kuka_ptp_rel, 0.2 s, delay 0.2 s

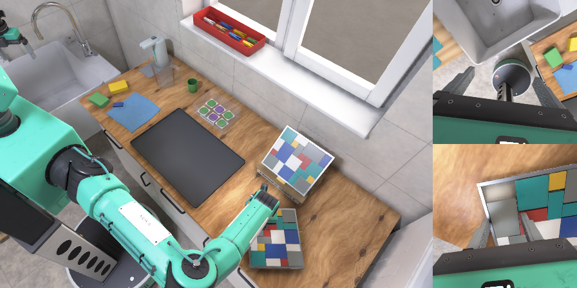R joints 53 105 -84 101 -86 59 -36, 320 -689 36, 0 0 -100, 51 -86 0, 58. L joints 104 98 -79 123 -77 111 -116, 348 506 303, 0 0 -100, 59 -80 0, 110. Torso joints 698. Base. Camera -38 -731 1065, 48 29 -83, 52 -85 0

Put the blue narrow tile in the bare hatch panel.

R: PTP_REL {A1 0.08, A2 0.24, A3 0.30, A4 0.29, A5 0.03, A6 0.36, A7 0.09}
